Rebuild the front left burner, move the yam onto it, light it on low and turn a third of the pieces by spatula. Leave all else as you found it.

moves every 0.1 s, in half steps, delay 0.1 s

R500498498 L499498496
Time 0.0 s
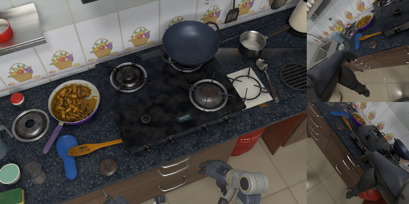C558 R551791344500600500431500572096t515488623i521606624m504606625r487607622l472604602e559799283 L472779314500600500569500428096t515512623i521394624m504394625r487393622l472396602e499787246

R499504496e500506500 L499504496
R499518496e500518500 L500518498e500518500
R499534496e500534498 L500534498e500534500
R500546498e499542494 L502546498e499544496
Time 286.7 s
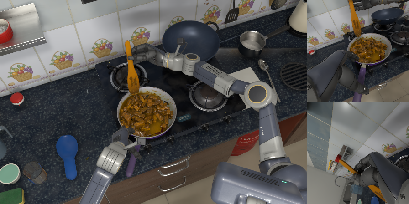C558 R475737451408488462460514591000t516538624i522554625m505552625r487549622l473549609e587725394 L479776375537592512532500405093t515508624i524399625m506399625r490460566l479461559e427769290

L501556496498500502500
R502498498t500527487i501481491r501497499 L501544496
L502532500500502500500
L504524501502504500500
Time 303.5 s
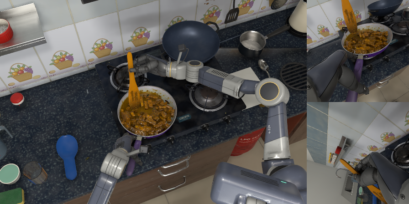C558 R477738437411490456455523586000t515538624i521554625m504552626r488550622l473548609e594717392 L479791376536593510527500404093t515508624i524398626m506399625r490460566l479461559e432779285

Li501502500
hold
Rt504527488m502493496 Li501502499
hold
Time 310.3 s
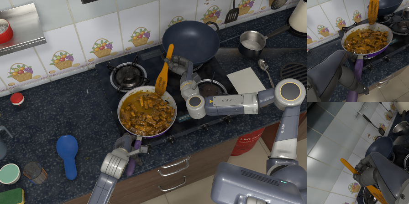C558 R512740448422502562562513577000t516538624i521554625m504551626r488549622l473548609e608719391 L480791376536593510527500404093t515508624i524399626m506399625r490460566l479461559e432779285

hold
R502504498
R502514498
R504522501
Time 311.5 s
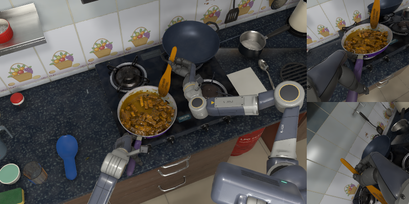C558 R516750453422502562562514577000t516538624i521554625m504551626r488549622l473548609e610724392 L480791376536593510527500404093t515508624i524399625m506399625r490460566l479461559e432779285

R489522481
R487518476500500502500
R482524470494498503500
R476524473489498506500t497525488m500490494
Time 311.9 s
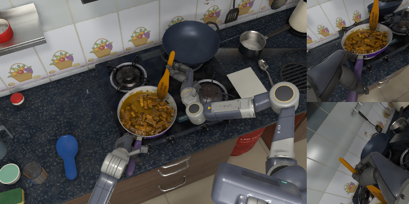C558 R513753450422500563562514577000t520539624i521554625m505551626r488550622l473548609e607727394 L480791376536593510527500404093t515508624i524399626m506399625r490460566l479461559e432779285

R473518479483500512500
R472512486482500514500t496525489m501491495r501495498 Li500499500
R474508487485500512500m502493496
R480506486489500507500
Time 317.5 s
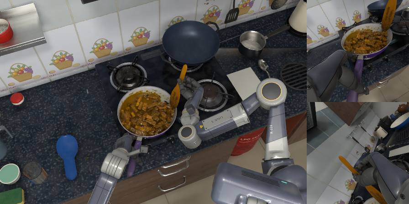C558 R524748429446504584584498554000t514538624i520554625m503551625r487549621l473548609e594719392 L480791376536593510527500404094t515508624i523398626m506399625r490460566l479461559e432779285

R490526497500500500500e478504501
R490524499498500502500
R494524499495500507500t495526487
R496522502492500513500
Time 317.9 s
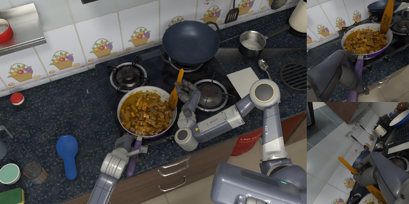C558 R522753429446504584584500554000t514538624i520553625m503551625r487549621l473548609e589720392 L479791376536593510527500404094t515508624i524398626m506399625r490460566l479461559e432779285

R495520507488498520500
R491518511485498522500
R490518513483500524500
R490516515483500522500i499486493m502493496l499499500
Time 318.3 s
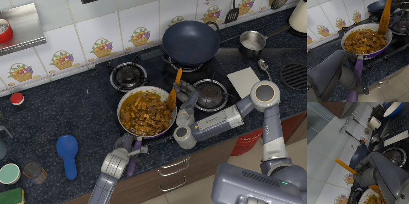C558 R521756431446503584583517553000t514537624i521552625m503551625r487551622l474549609e590724394 L480791376536593510527500404094t515508624i523398626m506399625r490460566l479461559e432779285

R492514515484498520500t497529487i499488495
R498502514486498520500t502529488i500490496m501494497l499498499 Li501501500
R499494510486498520500
R491486505492500515500t505530487m500493496
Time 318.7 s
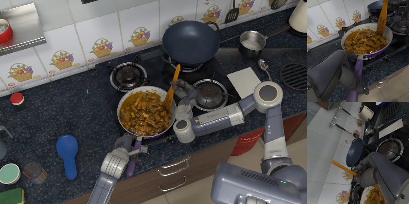C558 R519758435445505583579535551000t508535624i521549624m504551625r487551622l473550610e594727395 L480791376536593510527499404094t515508624i524399626m506399625r490460566l479461559e432779285

R480482501497500508500i499494497m500494497
R469482498
R469486498t507531487l499497499
R496498499i498491496
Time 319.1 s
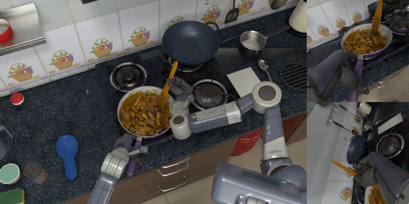C558 R514755436444504583577540550000t509536624i522551624m503551625r487551622l472550609e592727395 L480791376536593510527500404094t515508624i524399625m506399625r490460566l479461559e432779285

R524512499
R540522499t508530487m501495498r502494497
R540526499i499488494l500499500
R526526497498500500500 Li499500500
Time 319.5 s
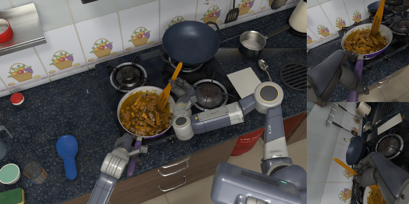C558 R519758436444503583577540550000t510537624i521552625m503552625r488551622l471549609e594728395 L480791376536593510527500404094t515508624i524399625m506399625r490460566l479461559e432779285

R506518497t507529487m501493496r500496498
R488510498
R475504497
R471494496t508529487i497488495
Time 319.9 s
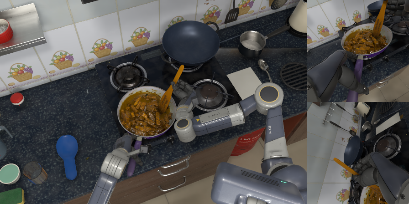C558 R518761436444504583577540550000t511537624i523552625m504552625r487550622l472549609e595730395 L480791376536593510527500404094t515508624i523399625m506399625r490460566l479461559e432779285

R471488498
R471482498
R471476496t509529487i499488494m501493497l501498499
R471474496
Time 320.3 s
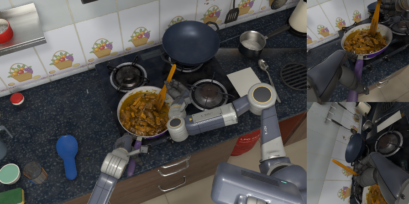C558 R512759436445504583577540549000t511536624i520551624m504552625r487552622l471550610e589730395 L480791376536593510527500404094t515508624i523399625m506399625r490460566l479461559e432779285

R471476496
R469482496
R469486498
R484478498i499485494l500501500
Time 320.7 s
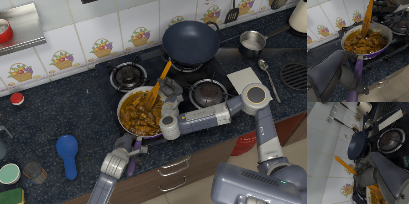C558 R505755435444504583577540550000t513537624i520553625m504552625r487550621l473548609e583729394 L480791376536593510527500404094t515508624i523399625m506399625r490460566l479461559e432779285

R500466502
R507452505502498500500
R505444507504494498500i502480491m501491496
R498454514505484491500t501524489i503477490
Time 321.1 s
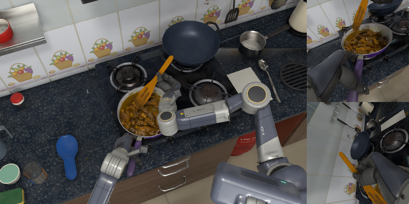C558 R503746436443504582577539551000t518541623i517556626m504552625r488547620l473549609e583726393 L480791376536593510527500404094t515508624i523399625m506399625r490460566l479461559e432779285

R493470521509476489500
R490482519511478489500t498525489i499479491m500490495
R494490515509482491500e520486497
R497496506t498526488i499481491m500491495r500500501
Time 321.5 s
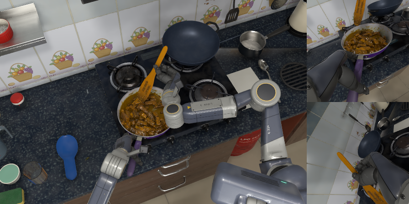C558 R501741440432504573571530564000t519539624i522554626m504551626r488548620l473549609e589721393 L480791376536593510527500404094t515508624i523399625m506399625r490460566l479461559e432779285

Ri497483492m501492495r500499500
Rt497527487m501493496
Ri500481491r501497499
Ri503478489
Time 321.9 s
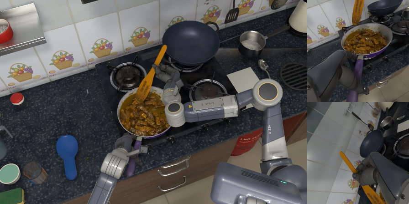C558 R500740441430504572569529566000t518540624i517555626m504551625r488547621l473549609e590720393 L479791376536593510527500404094t515508624i523399625m506399625r490460566l479461559e432779285

hold
Rt497525488i501479490r500498499
Ri500481492
hold
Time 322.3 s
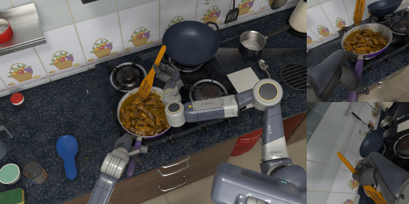C558 R500740441430504572569529566000t518539624i520554626m504551625r488547621l473549609e590720393 L480791376536593510527500404094t515508624i523399625m506399625r490460566l479461559e432779285

R514498496500500498500t496526488i500480491
R543504488501506494500t496525488i503477489
R570510483505512491500i501478490
R578514480505512489500i498484493r501496498
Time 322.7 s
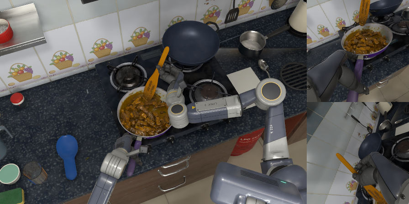C558 R506741439433506574572526564000t518539624i522554626m504551626r487548621l473549609e592719392 L479791376536593510527500404094t515508624i523399625m506399625r490460566l479461559e432779285

R574516478505512489500 Lt500499500
R570520479505512489500
R558526482503512492500i496487494r501495497
R533538490
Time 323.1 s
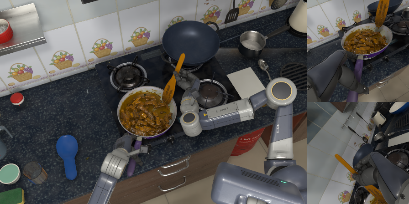C558 R522746435440508580579518558000t517538624i524553626m504551626r488548622l473549609e600717392 L480791376536593510527500404093t515507624i523399625m506399625r490460566l479461559e432779285

R512546496502502498500
R502538500t496526488i498482492
R502530500
R502532498t496526488i500479490r501497499
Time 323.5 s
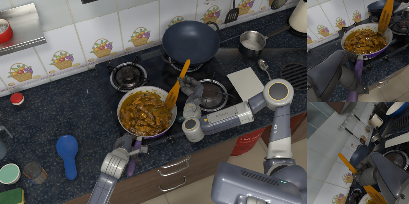C558 R525754435442508581581516557000t515539624i517555626m504551626r488546620l473549609e600721393 L480791376536593510527500404093t515507624i523399625m506399625r490460566l479461559e432779285

R501534496498500502500i503477489r500498499
R502530498495500507500i501478490
R500524502492500513500i498485494r501495497
R495524505486500520500
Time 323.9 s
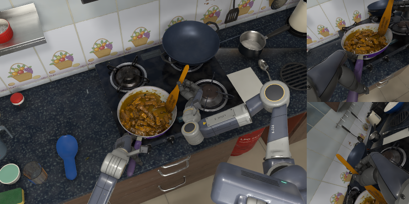C558 R525761435441508581580522556000t516538624i522554626m504551626r487547621l473549609e600727394 L480791376536593510527500404093t515507624i523399625m506399625r490460566l479461559e432779285

R487518508484500520500
R474508505490500513500i499481492r501497499
R468500500
R465496496
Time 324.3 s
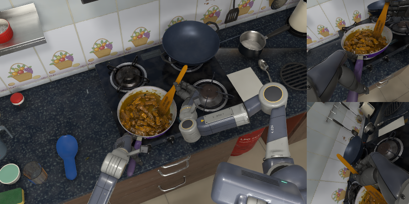C558 R520764437441508580577534554000t515538624i521554626m504551626r488548621l473549609e599730395 L480791376536593510527500404093t515507624i523399625m506399625r490460566l479461559e432779285

R465496496i498484492
R468494500
R472488502
R474478499i497486494r501496498
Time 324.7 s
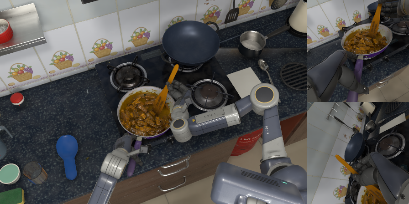C558 R512763437441508580577534554000t515538624i524554626m504551626r488549621l473549609e591731395 L480791376536593510527500404093t515507624i523399625m506399625r490460566l479461559e432779285

R473472497
R473474497r501494496
R471478498
R469484498
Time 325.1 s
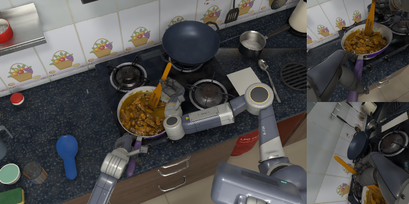C558 R507758437441508580577534554000t515538624i524553625m504552626r488550622l473549609e587729395 L480791376536593510527500404093t515507624i523399625m506399625r490460566l479461559e432779285

R477492497
R506504497t498527488l501499500
R534514498
R546524498
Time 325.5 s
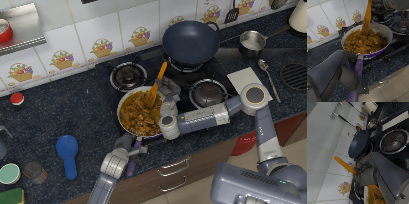C558 R504758437441508580577534554000t514538624i524553625m504552626r488551622l473549609e583729394 L479791376536593510527500404093t515507624i523399625m506399625r490460566l479461559e432779285

R542528497 Lt499501500
R524524499
R504516499t499527488r501494497 Li501500500
R486508498
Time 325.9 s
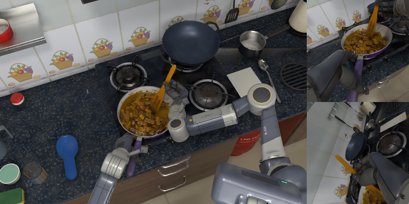C558 R511763437441508580577534554000t515538624i524554626m504551626r488548620l474548609e589731395 L480791376536593510527500404094t515508624i523399625m506399625r490460566l479461559e432779285

R473502497t499527487i496485493l499500500 Lt500499500
R467496496
R465490496
R467482496i499482492r500496498
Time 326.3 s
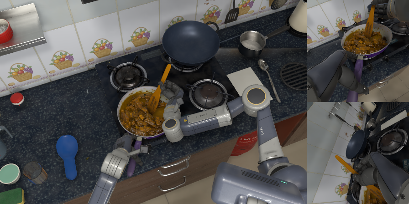C558 R506763437441508580577534554000t515538624i520554625m504551626r489549620l473548609e585732395 L480791376536593510527500404093t515507624i524399625m506399625r490460566l479461559e432779285

R471478496
R473476497
R472476500i502483492m500493496l501499500
R467480498
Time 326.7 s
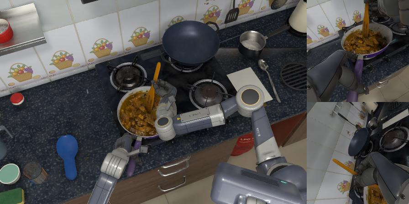C558 R499759437441508580577533554000t513536624i517551624m504551626r488550621l472549609e580731394 L480791376536593510527500404093t515507624i524399625m506399625r490460566l479461559e432779285

R469482498t501529487i501486494m500494497r501494497
R486476500t502530487i498493497m501495498e485486494
R501464504500498500500
R505452509502494498500i499491496l502498499
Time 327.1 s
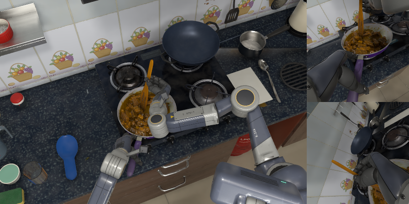C558 R494754437440508580577533554000t513536624i521551625m503551626r487550621l472549610e575729392 L479791376536593510527500404093t515507624i524399625m506399625r490460566l479461559e432779285

R502450516505490495500i499487494
R497460521509484491500i498485493m501493496
R493474521510478487500
R492484517511480489500
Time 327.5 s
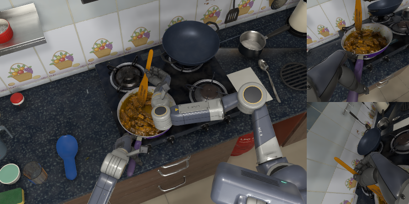C558 R492745441433508574573526563000t514538624i520553625m504551626r488549620l473548609e579724392 L479791376536593510527500404093t515507624i524399625m506399625r490460566l479461559e432779285

R495490511509486491500t502528487i500483492m500493496
R501494504505492495500
hold
Ri501482492m501494497l499500500
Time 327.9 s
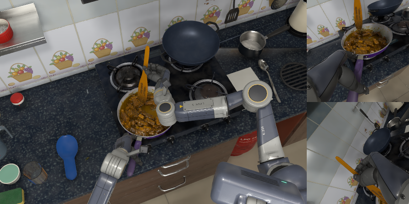C558 R491743443427508568568519571000t513538624i519553625m503551625r488548620l474548609e583722392 L479791376536593510527500404093t515507624i524399625m506399625r490460566l479461559e432779285

hold
hold
Ri500484493
hold
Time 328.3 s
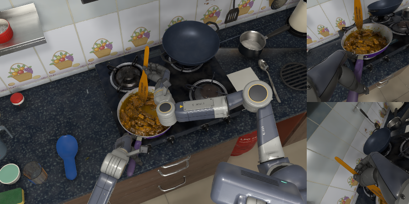C558 R491743443427508568568519571000t514538624i521553625m504551625r488549620l473548609e583722392 L479791376536593510527500404093t515507624i524399625m506399625r490460566l479461559e432779285

Rt502528487i498487494
Rt502529487i494492497l501499500
hold
Rt503529487i497487494
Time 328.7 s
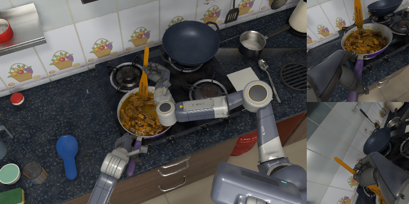C558 R491743443427508568568519571000t514538624i522555626m504551626r488549620l473548609e583722392 L479791376536593510527500404093t515507624i524399625m506399625r490460566l479461559e432779285

Rt503527488i498482492
hold
hold
Ri496484493l500501500
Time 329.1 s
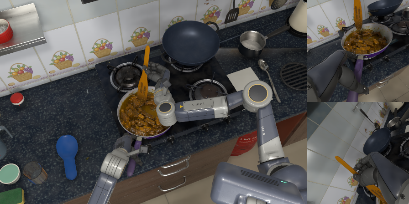C558 R491743443427508568568519571000t515538624i524555626m504552626r488549620l473547609e583722392 L479791376536593510527500404093t515507624i524399625m506399625r490460566l479461559e432779285

hold
hold
Ri498481492
hold
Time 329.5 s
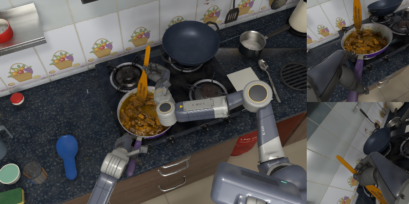C558 R491743443427508568568519571000t515539624i521555626m504552626r488548620l473548609e583722392 L479791376536593510527500404093t515507624i524399625m506399625r490460566l479461559e432779285

Lt500499500
Ri495486494 Lt500498500
Lt500497501
Lt500500501
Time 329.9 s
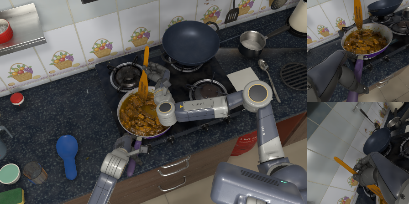C558 R491743443427508568568519571000t515538624i522554626m504551626r488548620l473548609e583722392 L479791376536593510527500404092t515506624i524399625m506399625r490460566l479461559e432779285

Ri498483492
Lt500501500
Lt499500500
hold
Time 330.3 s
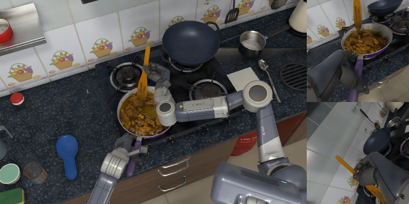C558 R491743443427508568568519571000t516538624i522554626m504551626r488548620l473548609e583722392 L480791376536593510527500404093t516507625i524399625m506399625r490460566l479461559e432779285

Lt499500500
Li499501500
hold
Lt499500500
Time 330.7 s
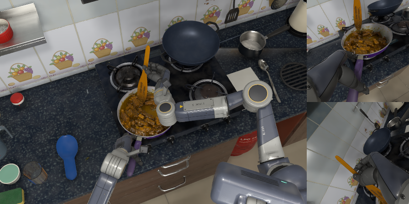C558 R491743443427508568568519571000t516538624i522554626m504551626r488548620l473548609e583722392 L480791376536593510527500404093t515508624i523399625m506399625r490460566l479461559e432779285

hold
Li501499500
hold
hold
Lt499500500
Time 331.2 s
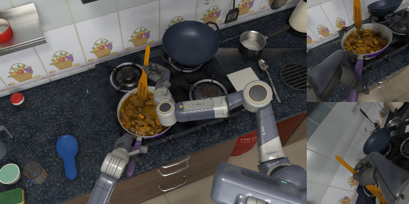C558 R491743443427508568568519571000t516538624i522554626m504551626r488548620l473548609e583722392 L480791376536593510527500404094t515508624i524399625m506399625r490460566l479461559e432779285

hold
hold
hold
R525492503510496499500
